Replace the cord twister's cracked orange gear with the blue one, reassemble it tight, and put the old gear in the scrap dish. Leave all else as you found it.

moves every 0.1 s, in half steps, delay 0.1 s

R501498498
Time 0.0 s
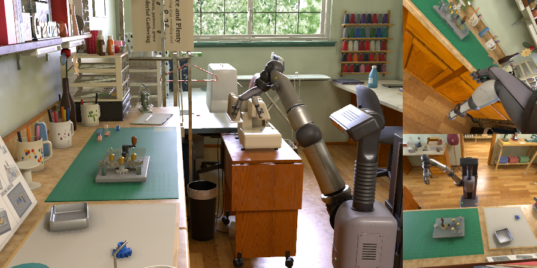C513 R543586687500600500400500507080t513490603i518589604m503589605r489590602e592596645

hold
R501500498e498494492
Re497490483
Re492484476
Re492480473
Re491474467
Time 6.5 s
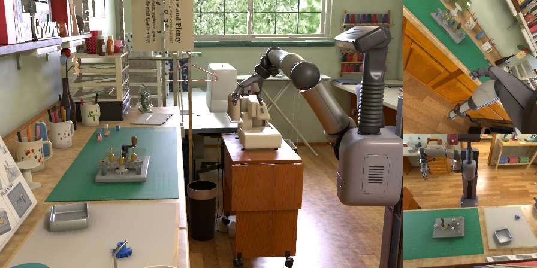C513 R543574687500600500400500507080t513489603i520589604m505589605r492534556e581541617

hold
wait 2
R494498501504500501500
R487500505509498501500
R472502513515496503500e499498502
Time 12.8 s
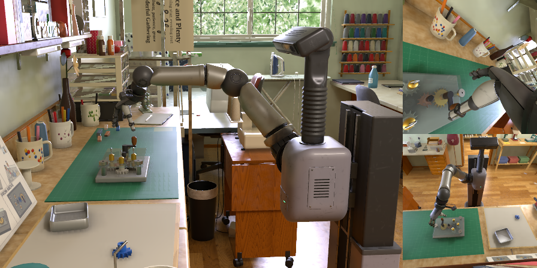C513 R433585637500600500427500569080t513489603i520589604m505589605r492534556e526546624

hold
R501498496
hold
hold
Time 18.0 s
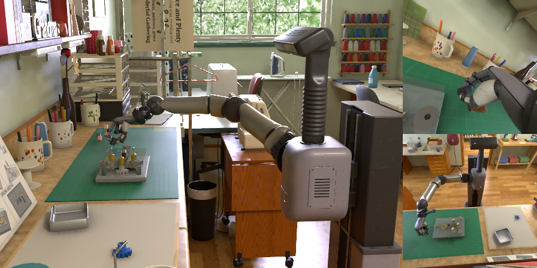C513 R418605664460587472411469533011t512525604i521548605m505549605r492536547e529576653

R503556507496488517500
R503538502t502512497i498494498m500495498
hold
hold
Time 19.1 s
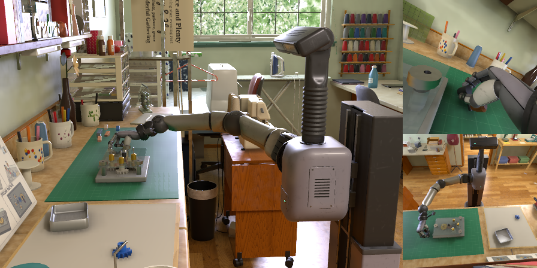C513 R417617666453581465412460526011t513525604i521549605m505549605r492536547e530587657

hold
Rt503513496i498492497m499493497
Rt503515495i498491497m499492496
Rt503517494i497490496
Ri497489496m500491496
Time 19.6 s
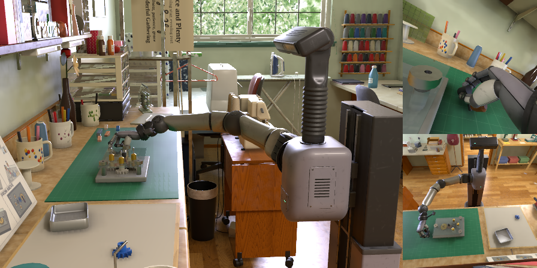C513 R418617666453581465412460526011t513525604i521549605m505549605r492536547e530587657

Rt501509498i499494498m500495498
Rt500499500i501500500m500500501
Rt500498500i501501500m500502500
Rt500497500i500503500m500503500
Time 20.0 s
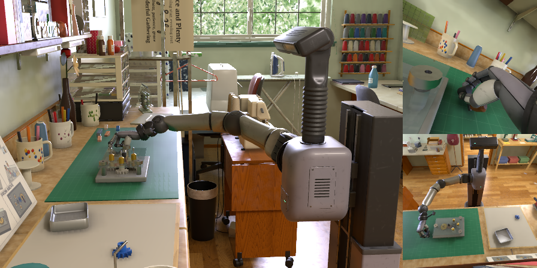C513 R418617666453581465412460526012t513525604i521550606m505549605r492536547e530587657

Rt500496500i500504500m500504500
Rt500492500i500511499m500510499r500499502
Rt500495501i499510500m500510500r500499504
Ri499507500m500507500r500499505
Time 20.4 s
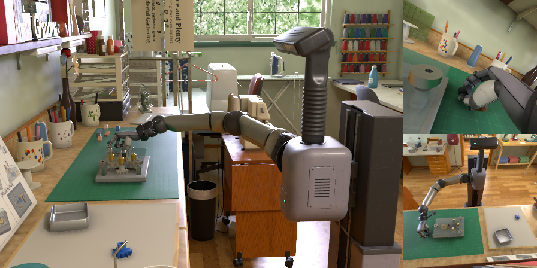C513 R417617666453581465412460526022t513520604i521555605m505555605r492536547e530587657

Rt500499500r500499505
Rr500499504
Rm501500500r500499503
Rr500500502
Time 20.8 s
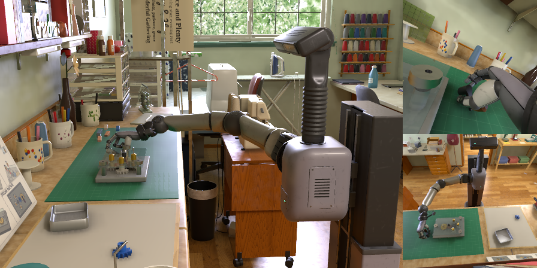C513 R417617666453581465412460526031t513518604i520562605m505562605r492534553e530587657

R506484502
R514460507503498499500r500500501
R519428503507494493500
R521396487517490482500
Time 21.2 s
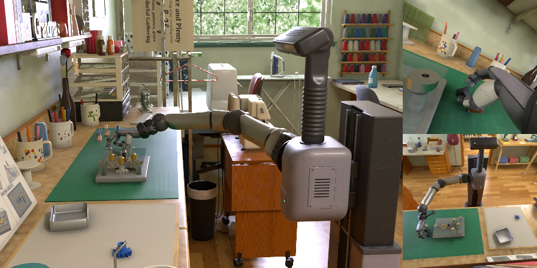C513 R418614667453581465412460525032t513517604i520562605m506561605r492534555e531586657

R523386458524486475500
R532394427530486470500e504422476
R543422401531486468500e517428482
R552452383528486468500
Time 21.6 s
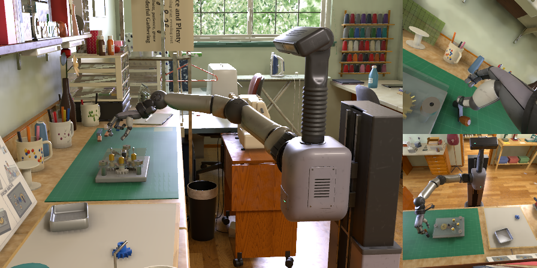C513 R423597660467591473406470514032t513517604i520562605m506561605r492534556e531575654

R557476372526486472500
R560490367525486473500
R562496365525488473500
R560498364525488473500
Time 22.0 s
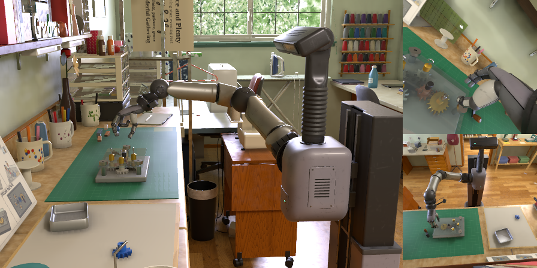C513 R433593639484598486401484502032t513517604i520562605m506561605r492534556e536565652

R555498375521488476500e503450466
R546498396518490481500e498462467
R532498427512492486500
R520500460
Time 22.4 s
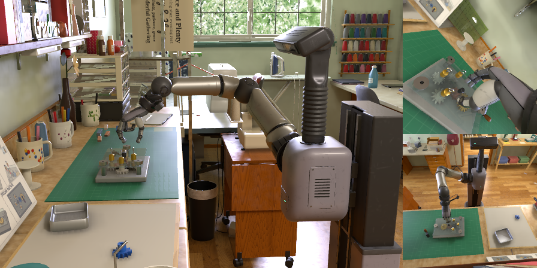C513 R442593620497600498400497495032t513517604i520562605m506561605r492534556e537556647

hold
hold
hold
hold
R499524497501500498500
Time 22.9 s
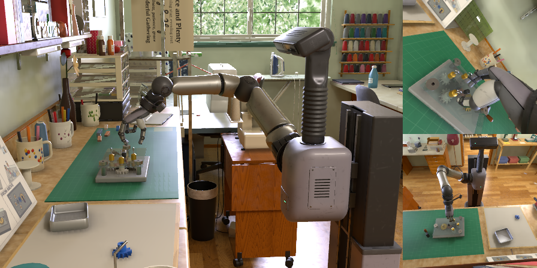C513 R443593617500600500400499494032t513517604i520562605m506561605r492534556e537554645

R499548497
R499564497
R499560497
R501540498
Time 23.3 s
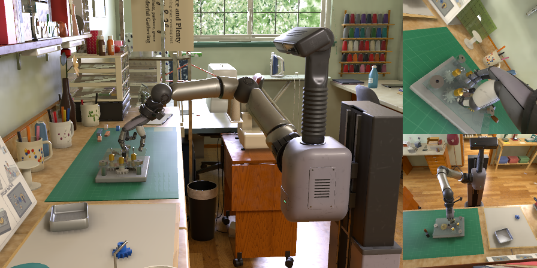C513 R443601617500600500400500494032t513517604i520562605m506561605r492534556e537555645

hold
hold
R501500498
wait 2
Rt500504500i500495500m500495500
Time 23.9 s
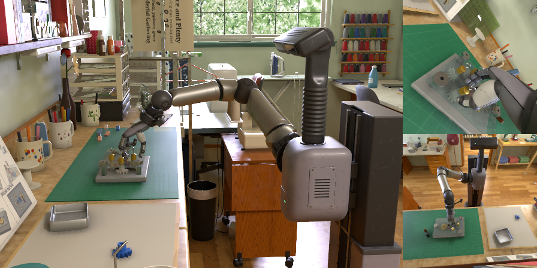C513 R443605617500600500400500494032t513517604i520562605m506561605r492534556e536556646

hold
Rt500504500i500494500m500495500
Rt500503500i500494500m500495500
Rt500503500i500494500m500495500
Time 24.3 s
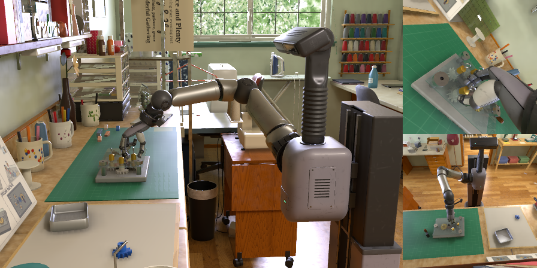C513 R443604617500600500400500494022t513521604i520556606m506556605r492534556e536556646

Rt500503500i500494500m500495500
Rt500504500i500494500m500495500
Ri500494500m500495500
Rt500504501i500494500m500494500
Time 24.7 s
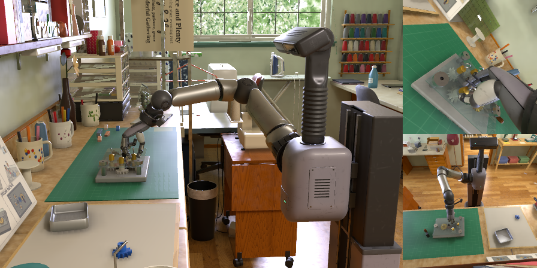C513 R443604617500600500400500494013t513524604i520549606m506551606r492534556e536556646

Rt500502500i499497499m500498499
Rt500509497i499495497m499496497r500500498
Rt501516494i498493496m499493495
Rt501517494i498492497m499492496r500500497
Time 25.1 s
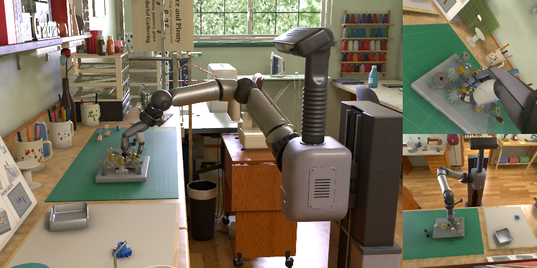C513 R443605617500600500400500494010t513525604i520547605m505549605r492534555e536556646

Ri498492497
Rm500492497r500500498
Rt502515495r500500498
Rr500500498
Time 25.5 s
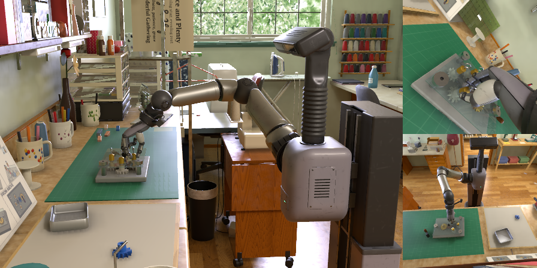C513 R443605617500600500400500494008t512527604i520547605m505549605r492534552e536556646

hold
R501492498r500500498
R501482498
R502470497
R502460497r500501498
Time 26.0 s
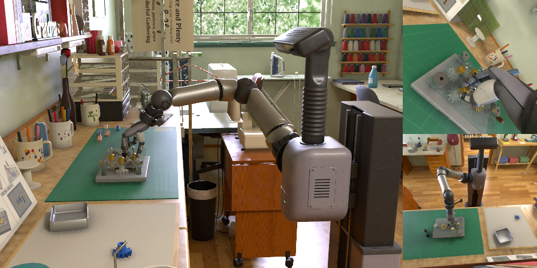C513 R443604617501600500400501494008t513527604i520547605m506549605r492534549e536556646

R503456485
R503450463
R502454432e490476469
R505468400r500501499
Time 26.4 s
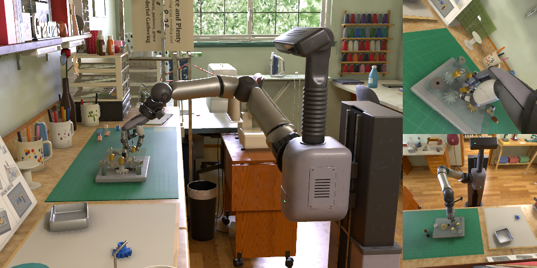C513 R443597615500600500400500494008t513527604i520547605m506549605r492535548e536554644

R507486379
R506498369
R507510367
R508526370e469476431
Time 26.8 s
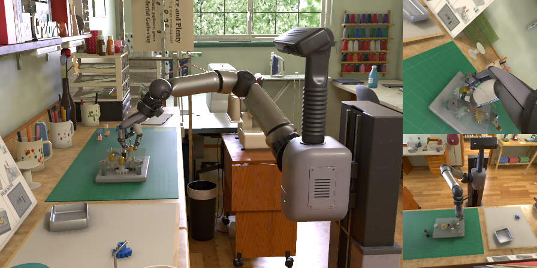C513 R444594598500600500400500494008t513527604i520547605m506548605r492536547e533548635

R505554385
R504582408
R504598437
R505596465
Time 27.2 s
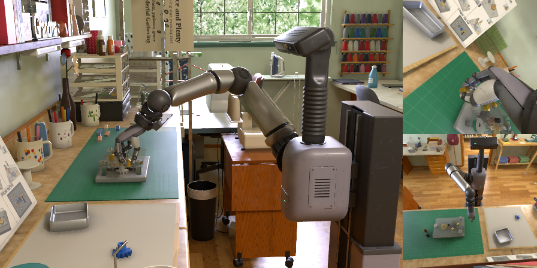C513 R445601579500600501400500494008t513527604i520547605m506548605r492536547e528545624

R503582485e480512484
R503562495
R501540498
R501520498
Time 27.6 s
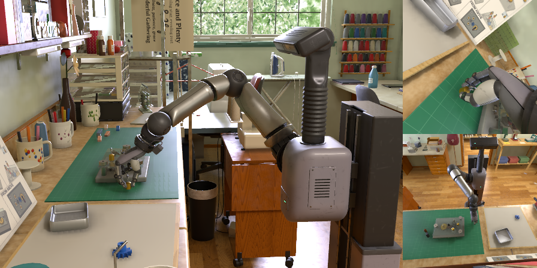C513 R445616574500600500400500494008t513527604i520547605m506548605r492536547e524546620

hold
hold
hold
hold
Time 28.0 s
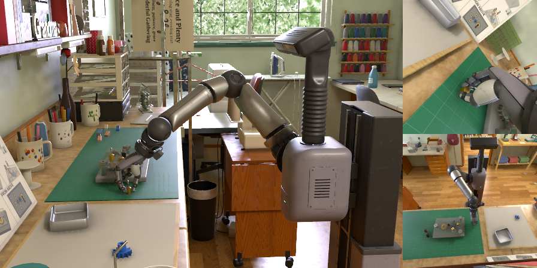C513 R445618574500600500400500494008t513527604i520547605m506548605r492536547e524547619

Rt502512496i499494498m499494497
Rt500504499i500498499m500498499
Rt500499500i500501500m500501500
Rt500498500i500502500m500502500
Rt500497500i500503500m500503500
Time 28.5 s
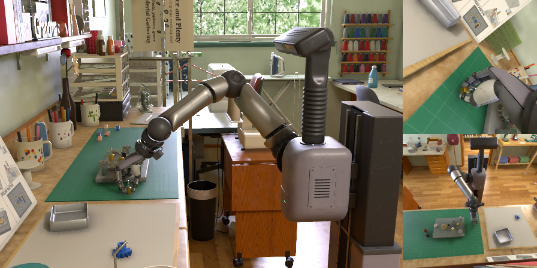C513 R445618574500600500400500494011t513525604i521548605m505550605r492536547e524547619

Rt500496500i500504500m500504500
Rt500490500i499513500m500512500r500499504
Rt500493500m500510500
Rt500496500r500499504
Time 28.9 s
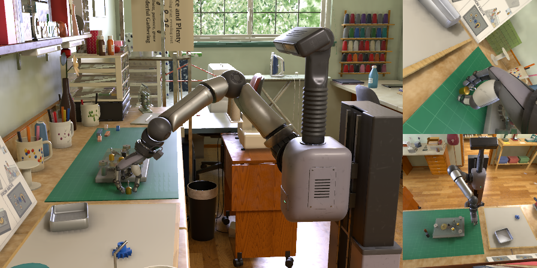C513 R445618574500600500400500494025t513519604i520556605m505558605r492535549e524547619

Ri500503500r500499505
hold
Rr500500504
R501494498r500500502
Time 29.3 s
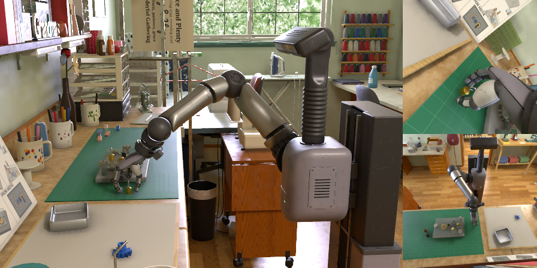C513 R445618574500600500400500494032t513517604i520562605m505562605r492534554e524547619

R501474498
R501448498
R502420501
R497402508
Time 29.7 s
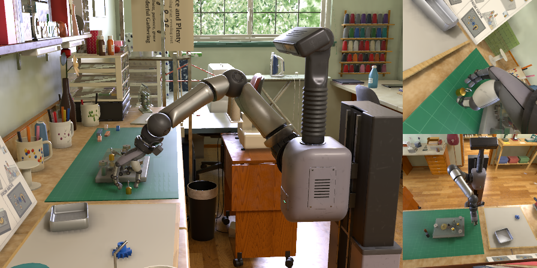C513 R445614574500600500400500494032t513517604i520562605m505562605r492534555e525546620

R489396527e517498526
R475400551e509506533
R464426579e499518540
R454454601e494528542
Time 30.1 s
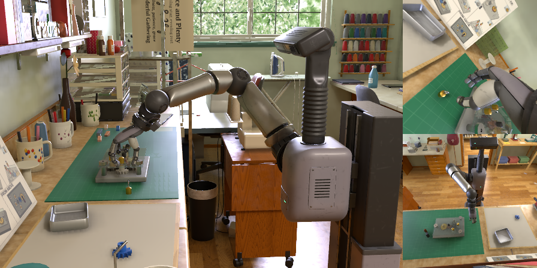C513 R442597579500600500400500494032t513517604i520562605m505562605r492534555e527545623

R447478614e487536542
R445490617
R445496617
R447498614
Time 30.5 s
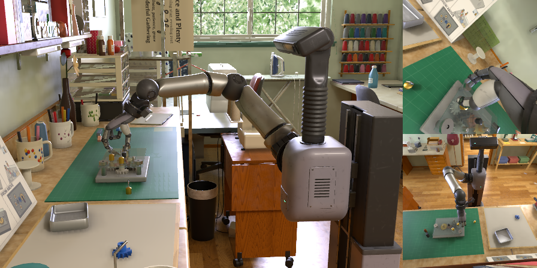C513 R433593598501600500400501494032t513517604i520562605m505562605r492534555e526551630

R455498600
R465500578
R480500547
hold
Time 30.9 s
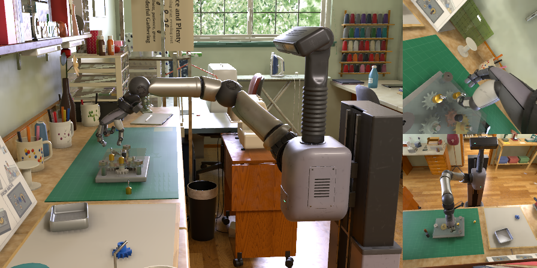C513 R426593614501600500400501494032t513517604i520562605m505562605r492534555e522556632

hold
R501496498
hold
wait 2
R502524497
